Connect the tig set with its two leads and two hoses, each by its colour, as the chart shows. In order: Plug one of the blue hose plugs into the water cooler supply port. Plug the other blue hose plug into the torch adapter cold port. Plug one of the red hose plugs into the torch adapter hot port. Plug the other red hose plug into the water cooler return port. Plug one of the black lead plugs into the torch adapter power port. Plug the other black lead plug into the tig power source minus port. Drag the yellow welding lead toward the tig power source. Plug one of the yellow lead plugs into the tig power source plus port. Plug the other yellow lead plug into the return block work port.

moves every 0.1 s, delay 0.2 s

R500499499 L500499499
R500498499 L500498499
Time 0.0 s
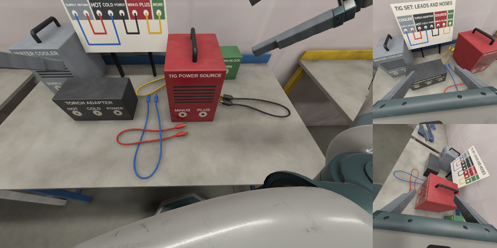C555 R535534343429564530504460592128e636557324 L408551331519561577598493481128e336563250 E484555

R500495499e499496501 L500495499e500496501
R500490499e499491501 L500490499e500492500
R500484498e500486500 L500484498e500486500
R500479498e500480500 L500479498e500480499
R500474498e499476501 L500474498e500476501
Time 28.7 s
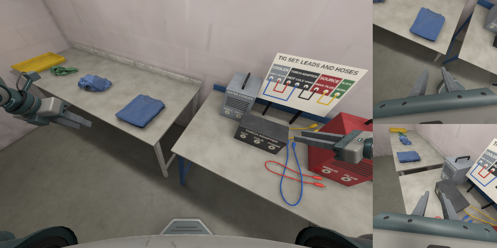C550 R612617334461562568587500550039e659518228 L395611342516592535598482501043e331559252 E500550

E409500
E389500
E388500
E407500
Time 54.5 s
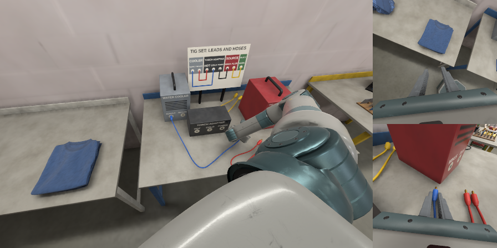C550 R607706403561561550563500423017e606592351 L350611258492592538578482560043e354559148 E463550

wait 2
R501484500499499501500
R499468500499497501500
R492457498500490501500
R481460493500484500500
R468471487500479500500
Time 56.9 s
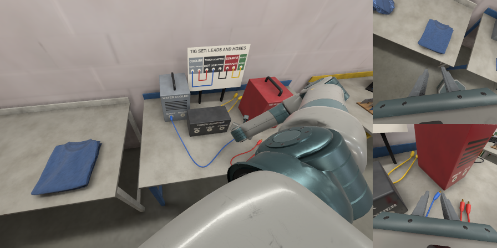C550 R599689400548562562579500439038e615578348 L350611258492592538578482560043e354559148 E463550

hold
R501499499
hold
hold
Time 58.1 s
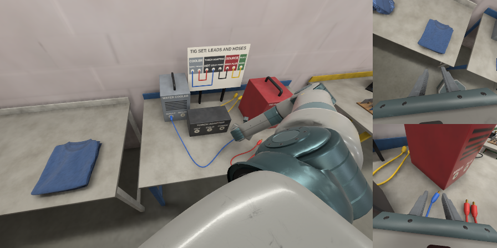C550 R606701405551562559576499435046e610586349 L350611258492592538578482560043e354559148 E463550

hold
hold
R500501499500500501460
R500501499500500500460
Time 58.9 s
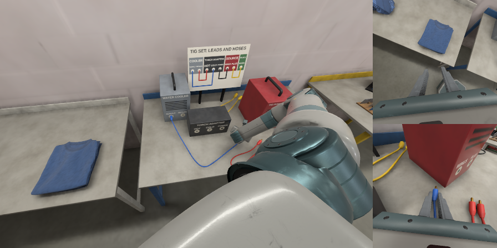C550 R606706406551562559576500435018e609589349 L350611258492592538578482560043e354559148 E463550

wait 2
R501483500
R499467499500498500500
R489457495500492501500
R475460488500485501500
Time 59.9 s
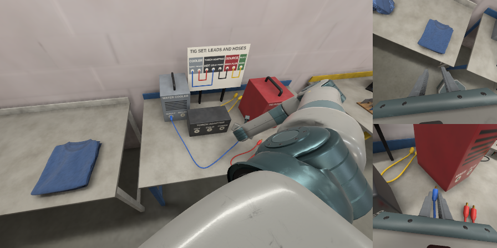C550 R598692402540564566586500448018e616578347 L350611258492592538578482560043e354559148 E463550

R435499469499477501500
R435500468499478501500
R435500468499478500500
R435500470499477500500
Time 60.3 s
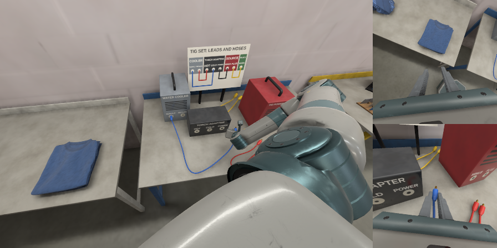C550 R577691393521565573596500472018e614581348 L350611258492592538578482560043e354559148 E463550

R434501474498477500500
R436502481498477501500
R445503495498480501500
R459504508499484501500
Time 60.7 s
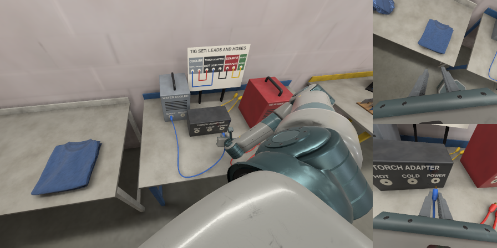C550 R555691384503566575600499497018e610587349 L350611258492592538578482560043e354559148 E463550

R476503512500489500500e492500507
R489502509
hold
hold
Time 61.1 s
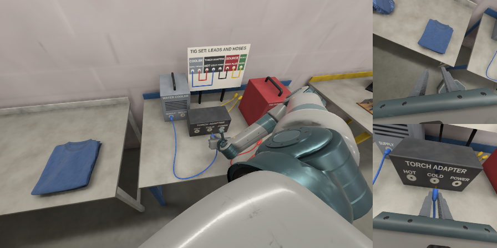C550 R542693385489567574599500515018e607588351 L350611258492592538578482560043e354559148 E463550

hold
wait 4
R502499499
hold
hold
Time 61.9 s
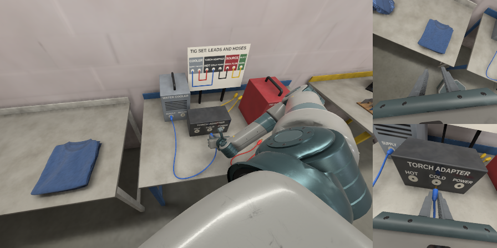C550 R541693386489567574599500516018e607588351 L350611258492592538578482560043e354559148 E463550

hold
hold
R499501506500500501500
R498502512
R497501517
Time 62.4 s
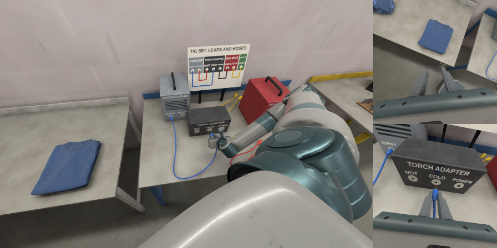C550 R541693386489567574599500516018e607588351 L350611258492592538578482560043e354559148 E463550

R498500518
R498499519
R498499520
R498498520500500500500
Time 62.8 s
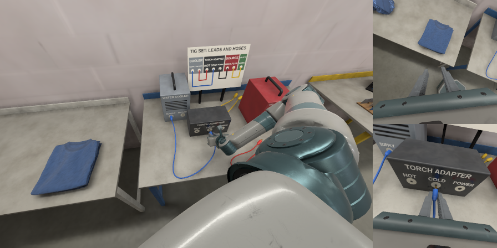C550 R541693391488567573599500516018e607587352 L350611258492592538578482560043e354559148 E463550

R498499521
R499498519
R499498517
R500498509
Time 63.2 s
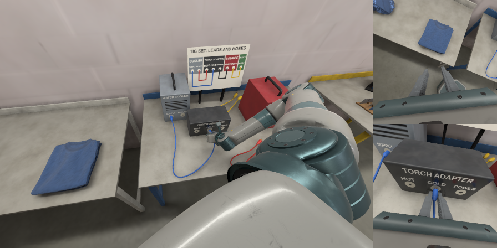C550 R540694395488569571599501516018e606586354 L350611258492592538578482560043e354559149 E463550

R502498501
R502498499
R501498498
hold
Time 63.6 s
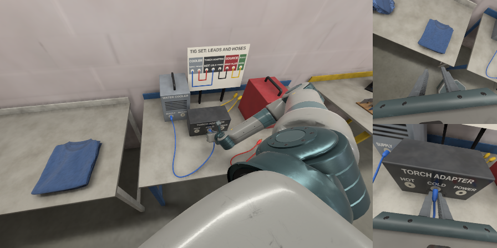C550 R540694395488569572599501516018e607586353 L350611258492592538578482560043e354559149 E463550

R501498499
hold
hold
hold
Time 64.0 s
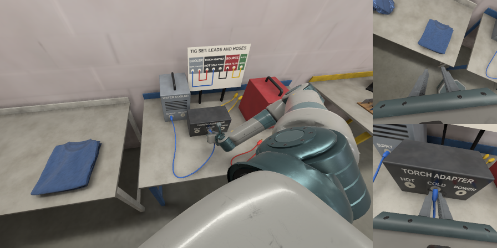C550 R540693394488568573599501516018e607587352 L350611258492592538578482560043e354559148 E463550

R500498504
R500499509502500500500
R499499515503499500500
R499499520505499501500
R498500521505500501500
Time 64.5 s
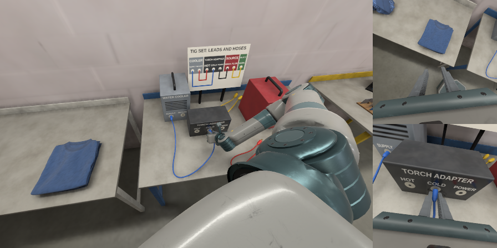C550 R540694395487568573599501516018e607587353 L350611258492592538578482560043e354559149 E463550

R498500521505502501500
R499500516502502500500
R500499513499501500500
R501498506499500500500
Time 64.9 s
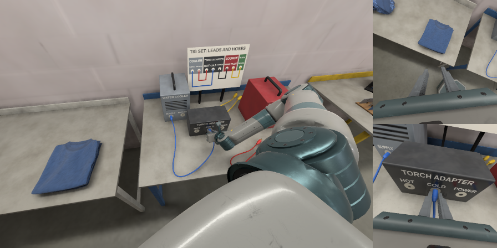C550 R540694397487566574599501516018e606587354 L350611258492592538578482560043e354559150 E463550

R502498498
R502499496
R502499495
hold
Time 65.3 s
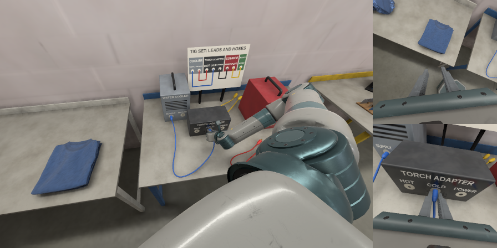C550 R540693396488568572599501516018e607586353 L350611258492592538578482560043e354559148 E463550

hold
hold
hold
hold
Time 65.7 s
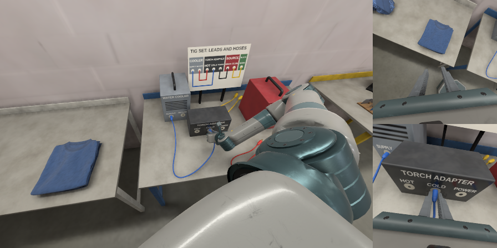C550 R540693395488567573599501516018e607587352 L350611258492592538578482560043e354559147 E463550

R502499495500500500523
hold
R501498496
R500499499
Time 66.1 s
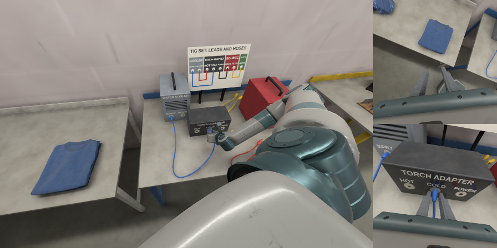C550 R540693394488567573599501516041e607587352 L350611258492592538578482560043e354559147 E463550

R500497499
R501485493
R506471486500501500500
R520464482501506500500
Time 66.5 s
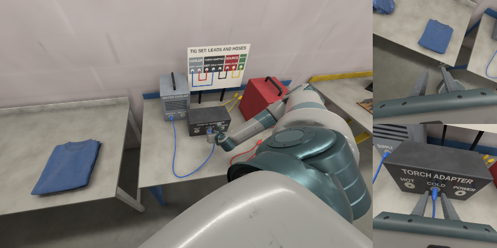C550 R540692394488567573599501516041e607586352 L350611258492592538578482560043e354559148 E463550

R536467481501511500500
R553478483501517500500
R564488487501521500497
R570495489502524499500
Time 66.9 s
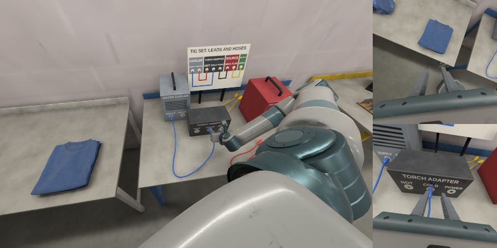C550 R549682388495567574600501506041e614579349 L350611258492592538578482560043e354559148 E463550

R572498490502525499500
R572498489502525499500
R572498488501525499500
R572498488501525499500
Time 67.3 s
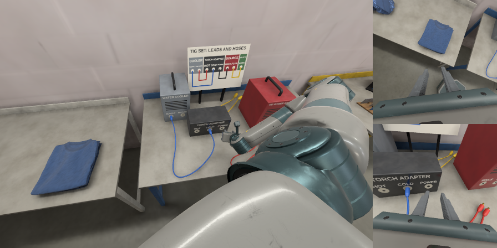C550 R575681384518565574597501476038e619575345 L350611258492592538578482560043e354559148 E463550

R572499488501525499500
R571501489502524499500
R569504490502524499500
R566509493501524499500
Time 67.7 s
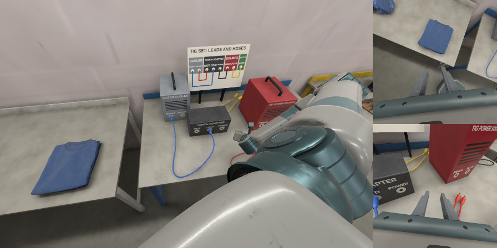C550 R596681381536564568588501453038e623570343 L350611258492592538578482560043e354559148 E463550

R562516495501524499500
R552522499501522499500e493510505
R540526502500518499500e489515508
R524520503500512499500
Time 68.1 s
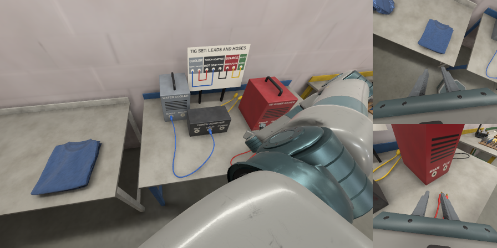C550 R617685379553563557573501431038e623570342 L350611258492592538578482560043e354559148 E463550

R512512502
hold
hold
hold
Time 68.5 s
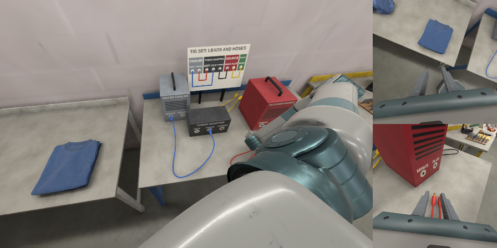C550 R623691380559562551565500424038e621573344 L350611258492592538578482560043e354559148 E463550

hold
hold
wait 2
R498511504502500498500
R496523508504500496500
